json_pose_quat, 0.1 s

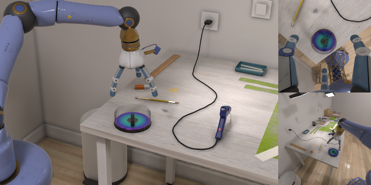R 556 236 912, 12 6 -99, -44 -89 -11, 142, tips 0 -82 147, 71 41 147, -71 41 147. Camera 118 -1111 1614, 28 84 -46, 95 -32 0
{"arm": {"position": [0.556, 0.236, 0.912], "rotation": [0.043, -0.971, 0.231, -0.050], "gripper": 0.142, "thumb": [0.000, -0.082, 0.147], "index": [0.071, 0.041, 0.147], "middle": [-0.071, 0.041, 0.147]}}

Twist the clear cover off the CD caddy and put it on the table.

{"arm": {"position": [0.557, 0.242, 0.895], "rotation": [0.016, -0.973, 0.231, -0.013]}}
